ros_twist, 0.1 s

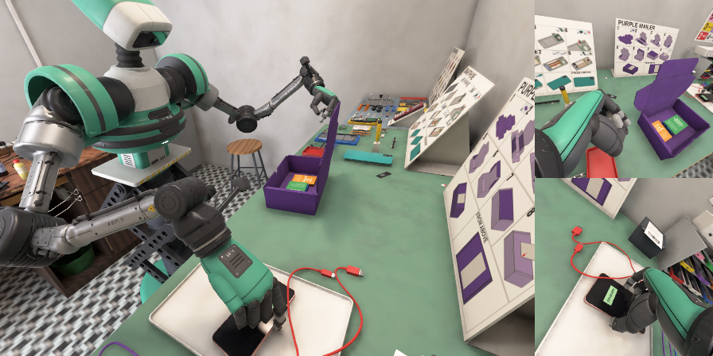R 569 -366 19, 0 0 -100, 96 -29 0, 42, tips 15 8 125, 15 86 126, 6 44 71, -10 40 63, -21 40 56. L 562 246 157, -12 -70 -71, -98 17 0, 0, tips 21 -44 81, 17 -48 124, 6 -43 75, -10 -40 67, -22 -38 60. Base. Camera 696 -570 395, -35 80 -49, 93 36 -8

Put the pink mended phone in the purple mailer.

right_twist: {linear: {x: 0.000, y: 0.000, z: 0.000}, angular: {x: 0.00, y: 0.00, z: 0.00}}
right_gripper: {position: 0.027}
right_thumb: {thumb_x: 0.000, thumb_y: 0.000, thumb_z: 0.000}
right_index: {index_x: 0.000, index_y: 0.000, index_z: 0.000}
right_middle: {middle_x: 0.000, middle_y: 0.000, middle_z: 0.000}
right_ring: {ring_x: 0.000, ring_y: 0.000, ring_z: 0.000}
right_little: {little_x: 0.000, little_y: 0.000, little_z: 0.000}
left_twist: {linear: {x: 0.000, y: 0.000, z: 0.000}, angular: {x: 0.00, y: 0.00, z: 0.00}}
left_gripper: {position: 0.000}
left_thumb: {thumb_x: 0.000, thumb_y: 0.000, thumb_z: 0.000}
left_index: {index_x: 0.000, index_y: 0.000, index_z: 0.000}
left_middle: {middle_x: 0.000, middle_y: 0.000, middle_z: 0.000}
left_ring: {ring_x: 0.000, ring_y: 0.000, ring_z: 0.000}
left_little: {little_x: 0.000, little_y: 0.000, little_z: 0.000}
cmd_vel: {linear: {x: 0.000, y: 0.000}, angular: {z: 0.00}}
